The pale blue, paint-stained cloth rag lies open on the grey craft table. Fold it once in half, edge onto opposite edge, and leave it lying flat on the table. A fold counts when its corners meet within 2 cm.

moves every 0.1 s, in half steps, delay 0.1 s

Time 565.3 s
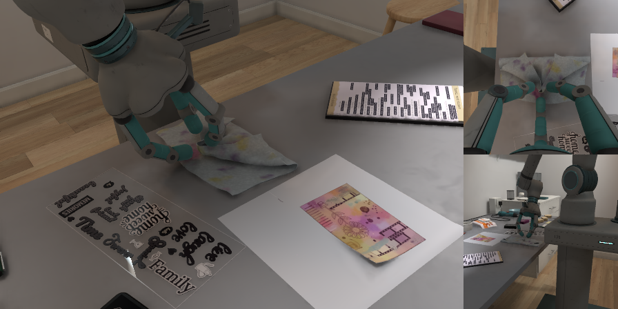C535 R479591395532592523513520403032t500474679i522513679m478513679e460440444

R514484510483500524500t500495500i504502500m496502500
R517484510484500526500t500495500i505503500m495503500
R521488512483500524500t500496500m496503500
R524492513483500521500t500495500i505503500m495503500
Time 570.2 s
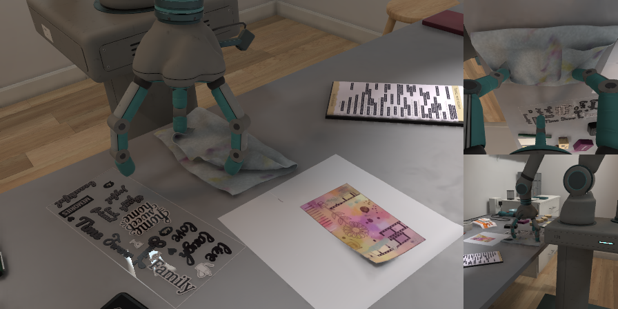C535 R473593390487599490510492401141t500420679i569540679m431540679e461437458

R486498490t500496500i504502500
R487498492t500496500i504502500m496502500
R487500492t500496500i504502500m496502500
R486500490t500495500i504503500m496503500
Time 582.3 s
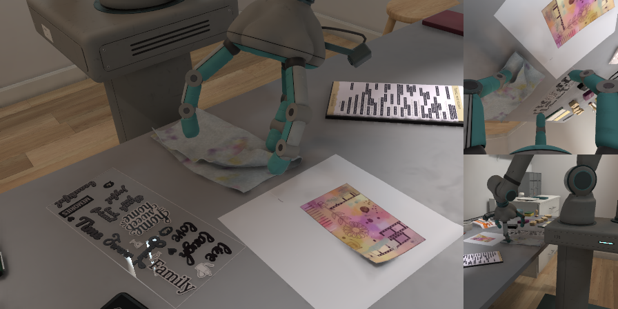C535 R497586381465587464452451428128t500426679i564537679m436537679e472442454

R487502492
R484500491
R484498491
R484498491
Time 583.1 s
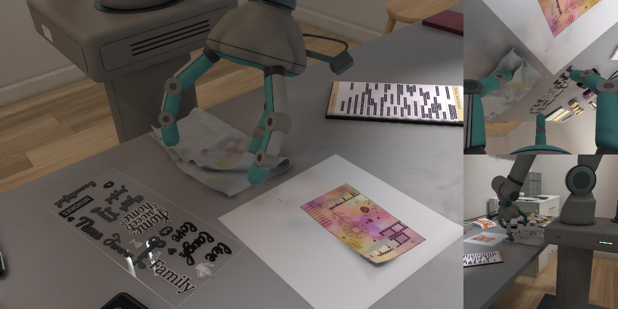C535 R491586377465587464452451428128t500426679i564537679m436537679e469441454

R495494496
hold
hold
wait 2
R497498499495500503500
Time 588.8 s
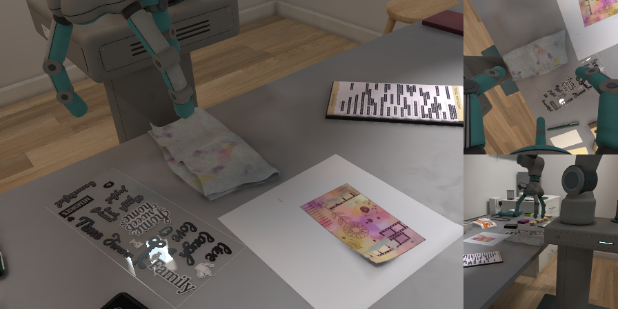C535 R466565388515598510467514407153t500413679i575543679m425543679e455431465

R498512501497496507500t500490500i509506500m491505500
R497524502495490511500
R495534503492482513500
R494542502489478515500t500498500
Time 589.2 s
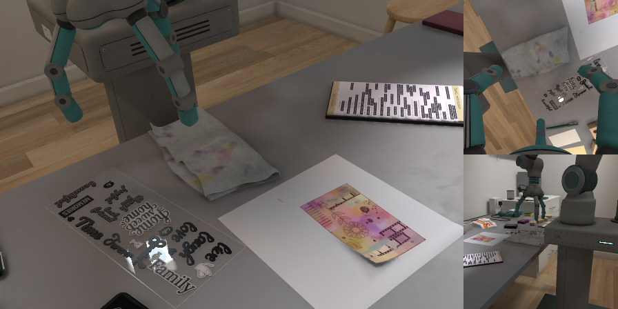C535 R465569388509599508472510405172t500404679i583548679m417548679e456431464

R493546505489478515500
R493546505489478515500
R493544505487478516500
R493542505487478516500
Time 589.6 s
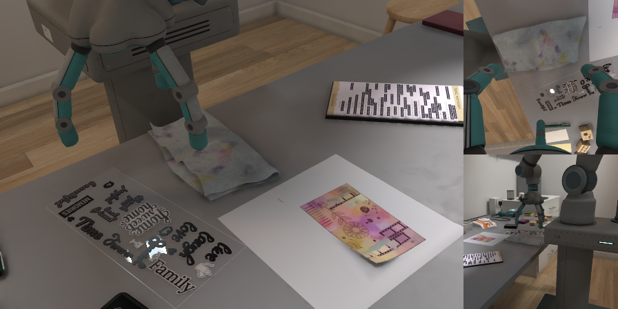C535 R464578389498600502486501401174t500403679i584549679m417548679e456432463

R495534503489482512500
R498526504493488507500t500498500i502501500m498501500
R498526501496494505500
R496528501498498501500t500495500i505502500m495503500
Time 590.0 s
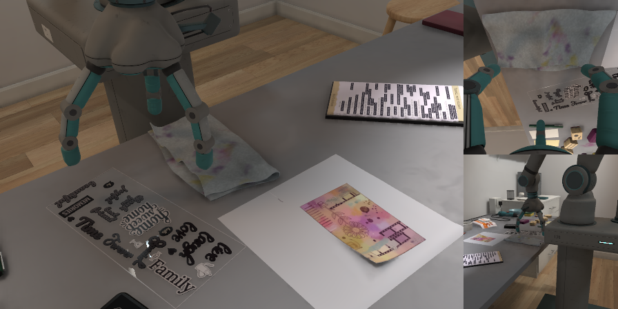C535 R462587389488599493501494400177t500402679i585549679m415549679e458434460

R494524499t500496500i504502500
R494520495t500495500i504502500m496502500
R494516495t500496500i503502500m497502500
R495512496
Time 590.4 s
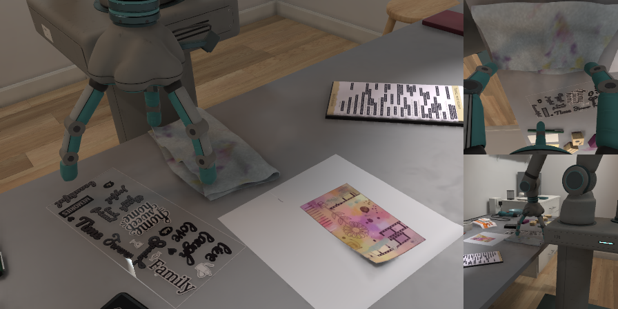C535 R461592388488599493501493400185t500396679i590552679m410552679e460435455

R497508499
R499504498
R501502497
R502500496t500501500
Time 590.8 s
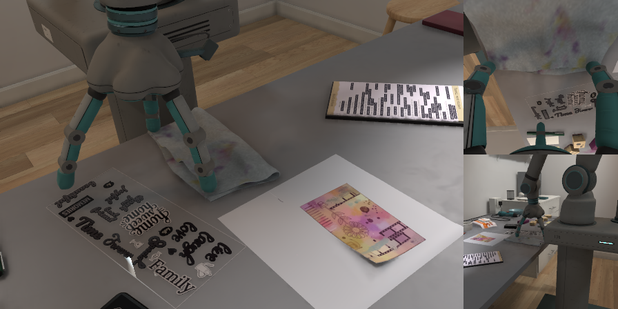C535 R461594388488599493501493400185t500393679i592553679m408553679e460436454

R504500495
R504500495
R502500496
Ri499499500
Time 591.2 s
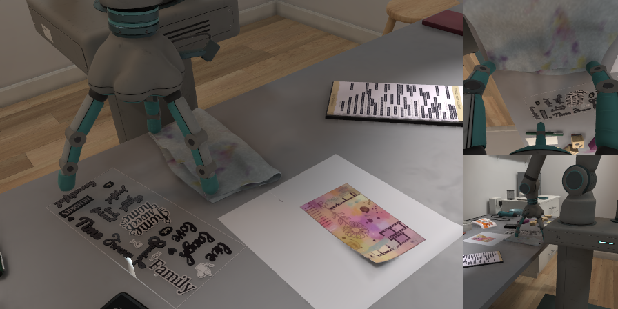C535 R461594387488599493501493400185t500394679i592553679m408553679e461436453

hold
hold
R500488500
R502474499t500501501
R502458489t500500501
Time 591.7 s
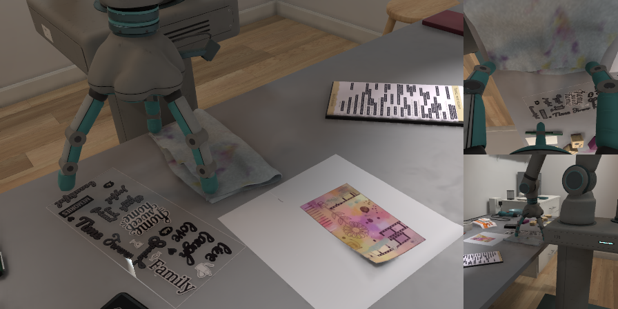C535 R461592387488599493501493400185t500394679i591552679m408553679e460435455

R502444479i500501500
R505444465t500500499
R506452449t500500499
R508462441
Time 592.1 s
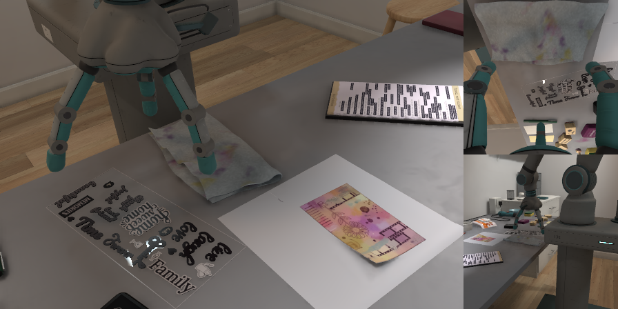C535 R462581380489599492501492400185t500395679i591553679m408553679e458433459

R508472438
R508480448
R505488462
R504492481
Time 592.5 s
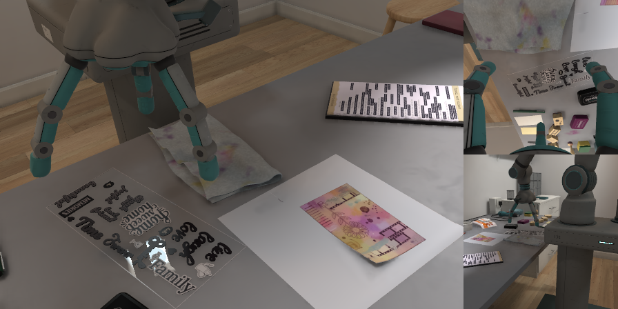C535 R464575369488599493501493400185t500394679i591553679m408553679e461433452

R501498494
hold
R500500500
hold
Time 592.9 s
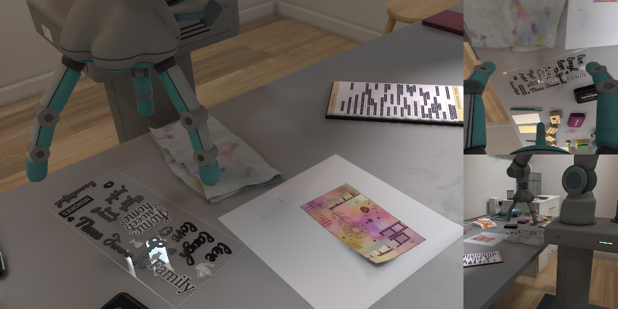C535 R464575367488599493501493400185t500394679i591553679m408553679e461433451

hold
hold
hold
hold
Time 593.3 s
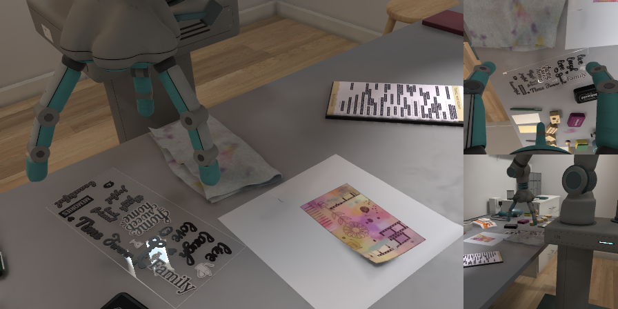C535 R464574367488599493501493400185t500394679i591553679m408553679e461433452

hold
hold
hold
hold
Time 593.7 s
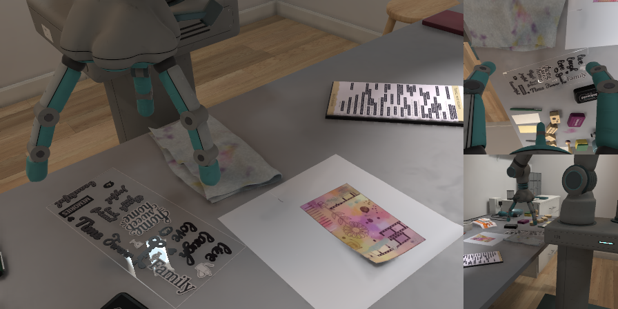C535 R464574367488599493501493400185t500394679i591553679m408553679e461433452

done
